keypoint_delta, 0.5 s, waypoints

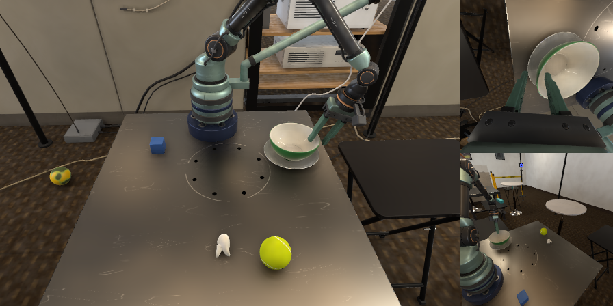R 266 505 673, -29 95 14, -96 -29 -1, 36. Camera 570, 0 64 77, 100 0 0

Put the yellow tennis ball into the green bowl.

R467424456553504488513514491
